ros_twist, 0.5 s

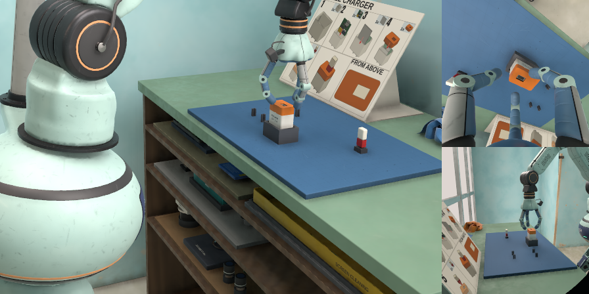R 460 187 110, 0 0 -100, -8 100 0, 53, tips 0 -35 146, 30 17 146, -30 17 147. Base. Camera -215 -1085 545, 35 86 -36, 93 -37 2

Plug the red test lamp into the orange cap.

twist: {linear: {x: 0.055, y: -0.052, z: 0.037}, angular: {x: 0.00, y: 0.00, z: -0.01}}
gripper: {position: 0.050}
thumb: {thumb_x: 0.000, thumb_y: 0.004, thumb_z: -0.002}
index: {index_x: -0.006, index_y: -0.003, index_z: -0.002}
middle: {middle_x: 0.008, middle_y: -0.003, middle_z: -0.002}
cmd_vel: {linear: {x: 0.000, y: 0.000}, angular: {z: 0.000}}
